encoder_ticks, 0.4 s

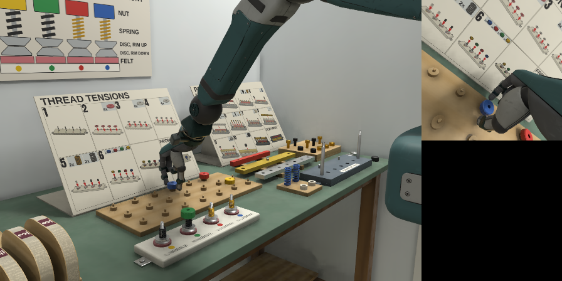R joints 0 63 78 1 0, 748 10 34, 2 0 -100, 100 -1 2, 23, tips 15 20 124, 16 74 126, 7 44 74. Torso joints 688. Camera -18 574 341, 72 -66 -20, -68 -74 0
2053,2763,2941,2055,2047,23,15,20,124,16,74,126,7,44,74,688

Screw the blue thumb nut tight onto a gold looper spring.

2053,2763,2940,2055,2048,16,15,24,124,15,68,125,7,44,73,688
